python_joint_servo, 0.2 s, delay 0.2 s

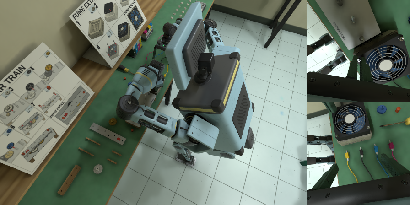R joints 109 65 -63 119 109 -80 -37, 451 -219 904, 1 50 -86, 100 0 1, 110. L joints 141 13 -97 112 104 -81 144, 393 -10 877, 0 0 -100, 74 -68 0, 8. Torso joints 300. Base. Camera 119 595 1892, 21 -43 -88, -90 -43 0
right.servo_j([1.908, 1.131, -1.105, 2.073, 1.897, -1.398, -0.639])
right.gripper.move(0.110)
left.servo_j([2.456, 0.222, -1.697, 1.950, 1.813, -1.413, 2.518])
left.gripper.move(0.008)
torso.move(0.300)
base.move(0.000, 0.000, 0.000)

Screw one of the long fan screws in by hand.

right.servo_j([1.906, 1.131, -1.106, 2.073, 1.896, -1.396, -0.641])
left.servo_j([2.402, 0.228, -1.649, 1.947, 1.777, -1.462, 1.746])
left.gripper.move(0.006)
torso.move(0.301)
